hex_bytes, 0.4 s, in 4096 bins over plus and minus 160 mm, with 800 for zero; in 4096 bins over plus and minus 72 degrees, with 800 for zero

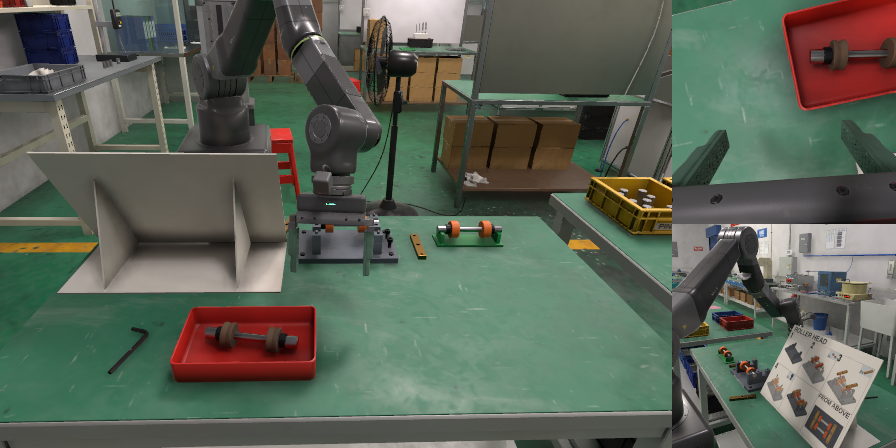R -2 397 611, -1 94 -33, -100 1 8, 110. Base. Camera 504, 1 46 89, 100 -2 0

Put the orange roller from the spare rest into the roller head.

4AB46C68A81D8E97D900B800800800
